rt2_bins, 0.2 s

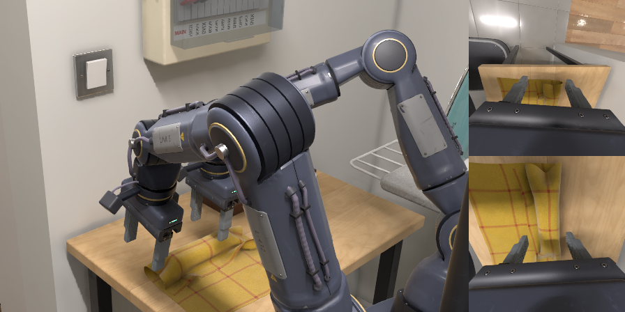R 467 43 84, 10 0 -99, 99 0 10, 70. L 425 230 127, 23 0 -97, 97 0 23, 70. Base. Camera -320 760 722, 65 -64 -42, -69 -72 4

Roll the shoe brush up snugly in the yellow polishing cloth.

0 132 132 125 128 138 128 94 137 136 131 128 146 128 93 128 128 128
